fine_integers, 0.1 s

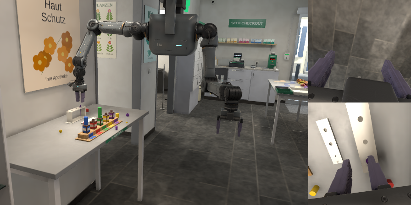R 172 -644 1026, 0 0 -100, -10 -99 0, 33. L 465 420 1026, 0 0 -100, 0 -100 0, 94. Base. Camera 1745 386 1473, -93 -27 -24, -29 96 3
17155,-64363,102649,31352,-1638,11,3259,46493,41960,102567,31408,1,2,9400,0,0,0

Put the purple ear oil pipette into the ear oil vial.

14998,-66000,101849,31343,-1655,27,3259,46504,41981,102577,31416,4,1,9400,1,3,-2
